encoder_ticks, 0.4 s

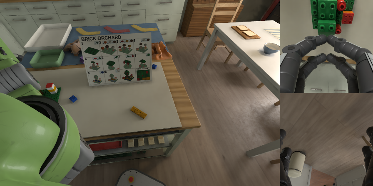R joints 75 -21 52 83 127 130 71, 157 -588 818, -6 -20 -98, 96 -27 0, 126, tips 18 -74 147, 18 74 147, -18 74 147, -18 -74 147. L joints 69 59 35 15 36 -129 8, 266 812 1041, -12 18 -98, -82 -57 0, 0, tips 18 7 146, 18 -7 147, -18 -6 147, -18 8 147. Torso joints 667. Base. Head 24 52. Camera 100 32 1507, 56 24 -79, 40 -92 0
2903,1812,2642,2989,3488,3530,2861,126,18,-74,147,18,74,147,-18,74,147,-18,-74,147,2837,2725,2449,2223,2458,585,2144,0,18,7,146,18,-7,147,-18,-6,147,-18,8,147,667,0,0,2048,2316,2640

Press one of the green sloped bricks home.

2903,1812,2642,2989,3488,3530,2861,126,18,-74,147,18,74,147,-18,74,147,-18,-74,147,2837,2707,2445,2234,2448,601,2136,0,18,-5,141,18,12,138,-18,11,138,-18,-10,138,667,0,0,2048,2317,2640
